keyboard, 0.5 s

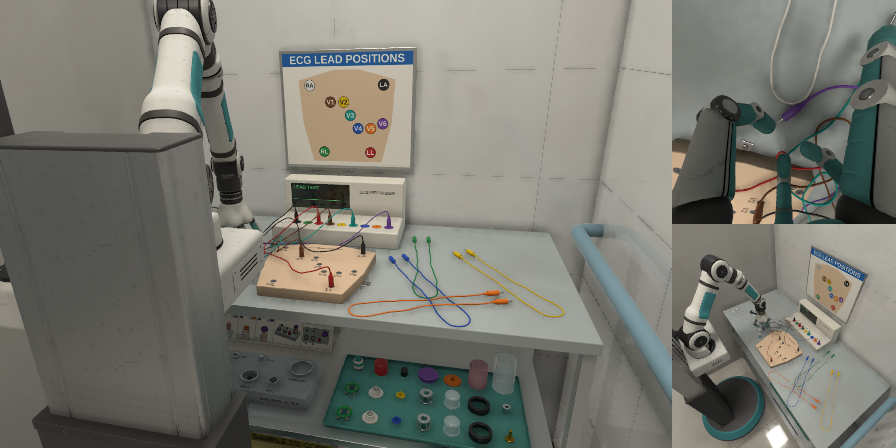R -289 522 1192, 0 100 0, 64 0 77, 40, tips 0 -29 132, 113 -37 129, 16 22 132, -17 23 133, -113 -37 129. Base. Camera 570, -1 35 94, 100 3 0

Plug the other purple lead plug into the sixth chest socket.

> a1 f43 w2 x13 thumb 0 7 -1 middle -4 -5 0 ring 5 -5 0
